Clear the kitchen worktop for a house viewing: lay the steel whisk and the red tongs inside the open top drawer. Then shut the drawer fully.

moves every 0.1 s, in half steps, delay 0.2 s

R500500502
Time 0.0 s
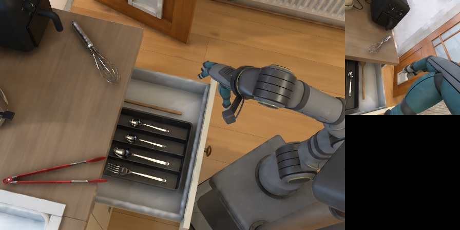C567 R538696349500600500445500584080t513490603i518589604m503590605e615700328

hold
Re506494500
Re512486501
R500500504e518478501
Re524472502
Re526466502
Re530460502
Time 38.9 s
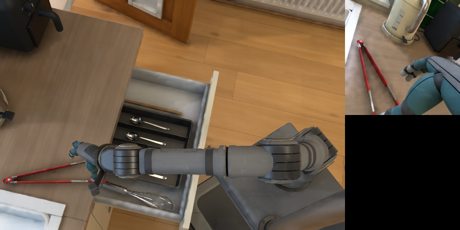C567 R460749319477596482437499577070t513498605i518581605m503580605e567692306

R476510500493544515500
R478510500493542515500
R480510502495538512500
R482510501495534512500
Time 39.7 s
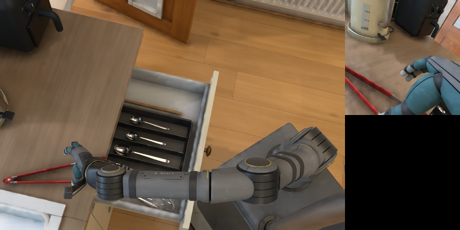C567 R453752319458590490475499597070t513498605i518581605m503580605e560705299

R494504502498514506500
R496504502498510504500
R498502502
hold
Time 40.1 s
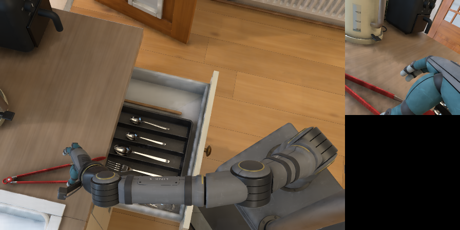C567 R452753319454588493484499599070t513498605i518581605m503580605e558709299

hold
hold
R498502502t500501500m500499500
R494506502t500506500i500497500m500498500
R488514503t500502500i500498500
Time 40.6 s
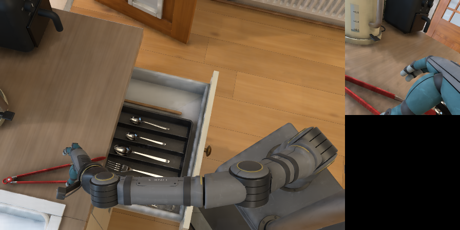C567 R451753318453588493485500599070t513498605i518581605m503580605e557710299

R482522505500498500500t500504500i500498500m500498500
R478532506t500511500i499493500m500495500
R474538506498496502500t500499500i500499500m500499500
R474544504t500497500
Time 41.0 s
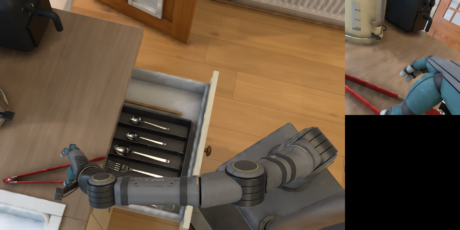C567 R449756319454588493484499599061t513504605i518577606m503577605e555713300

R476548502
R480546502
R484542499
R488534501
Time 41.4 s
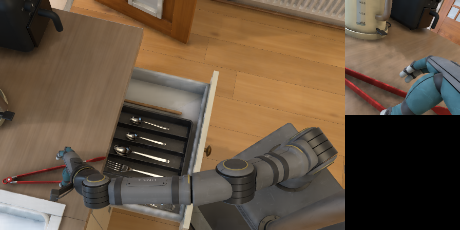C567 R445764319453588492483500599063t513501605i518577606m503577605e551720303

R492528501
R496520500
R498514500
hold
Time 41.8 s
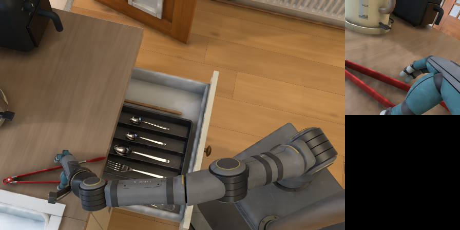C567 R443769319453588492483500599063t513501605i518577605m503577605e549724305

R500504502
hold
hold
hold
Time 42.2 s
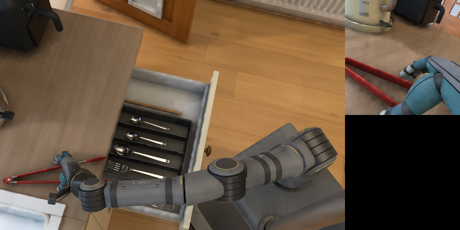C567 R442770319453588492483500599063t513501605i518577605m503577605e549725305

R502496502t500502500i500498500m500497500
R502492504t500507500i500492500m500491500
Rt500511500i500489500m500488500
Rt500511500i500489500m500490500
Rt500504500i500496500m500495500
R500498502t500498500i500497500m501500500
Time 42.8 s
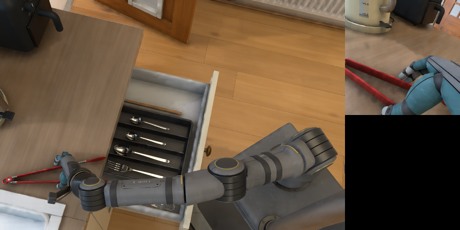C567 R443769319453588492483500599045t513510605i518567606m503567605e549725305

Rt500506499i500496499m500497499
Rt501515498i499490499m500495499
Rt501522496i499487497m500492498
hold
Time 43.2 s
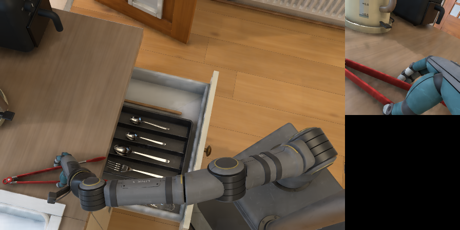C567 R442769319453588492483500599039t513512604i518564605m503565605e549725305

Rt501513497i500489498m500492499
Rt501503500i500494500
Rt501498501i500496500m500497501
hold
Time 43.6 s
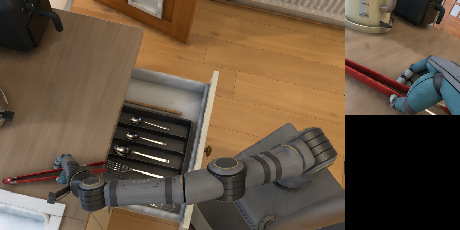C567 R442769319453588492483500599019t513525603i517556604m503557604e549725305

Rt501499500i500498500
Rt500501500i500499500m500500501
Rt501507499i500495499m500499500
Rt501515497i500490498m500496499
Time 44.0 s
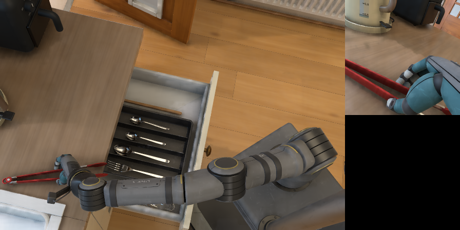C567 R442769319453588492483500599026t513518604i517557605m503558605e549725305

Rt502522494i500486496m500493498
Rm500494498
Rt502515495i499488496m500493498
Ri499489496m500494499
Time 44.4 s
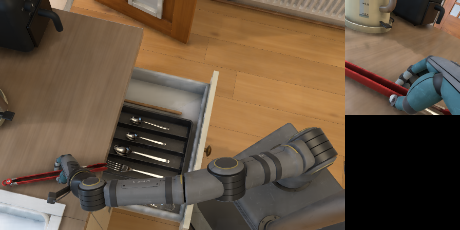C567 R442769319453588492483500599008t513531602i518550604m503552604e549725305

Rt501504500i500492498m500496500
hold
Rt502507498i500492498m500496499
Rt502511497i499492498
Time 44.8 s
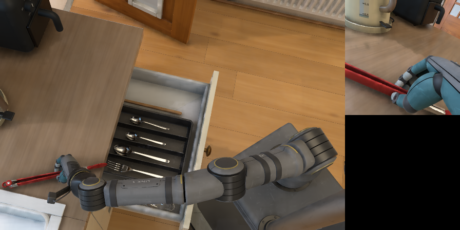C567 R442769319453588492483500599008t512529603i518548604m503550604e549725305

Rm500496499
hold
Rt502512497i500491497m501495499
Rt502512496
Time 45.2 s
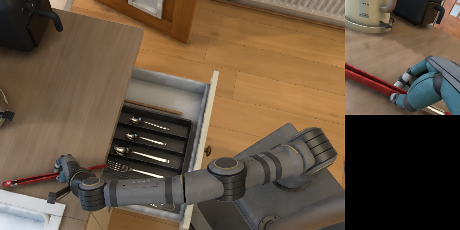C567 R442769319453588492483500599007t512529604i517548605m503549604e549725305

hold
R502494502
R502492502
R504484502
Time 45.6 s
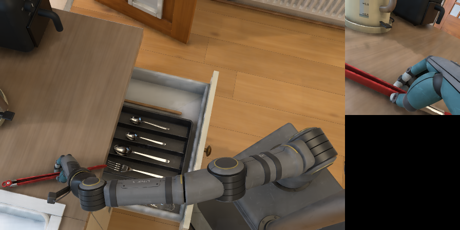C567 R442769319453588492483500599007t513529604i518548605m504549605e549725305

R506478504m500495497
R508470505
R511462507
R513456509t502515495i499490496m500494497
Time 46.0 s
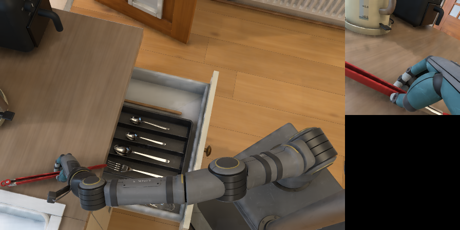C567 R443767319453588492483500599007t513529604i518548605m504549605e549723305

R517452515t503517494i499489495m500493497
R520454522500502500500t503519493i499487495
R522456526500504500500
R522464528i499488495
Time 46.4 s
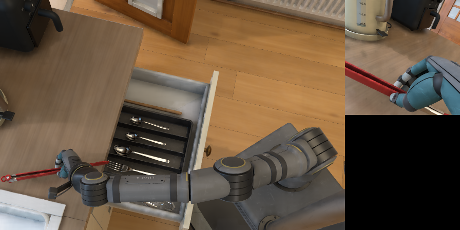C567 R445760321453588492483500599006t513529604i518547605m503548604e552717303

R522468528500506498500
R520476526
R520480524500504500500
R516484523500504500500
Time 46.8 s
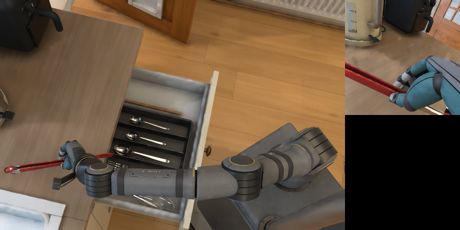C567 R448754325453588493486500599006t513529604i519547605m503548605e554711303

R514488519
R509490513
R507494509500502500500m501492496
hold
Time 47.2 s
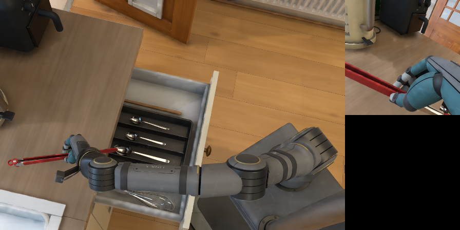C567 R450753328453588494487500599006t513529604i519547605m503548605e556708302

hold
hold
hold
hold
R506498506
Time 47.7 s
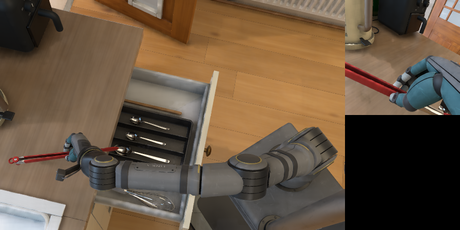C567 R451752328453588494488500599006t513528604i519547605m504548604e556708302

R513498511500502500500
R522496520e515486487
R528496530500504500500
R539496539500506498500
R550496548500508498500
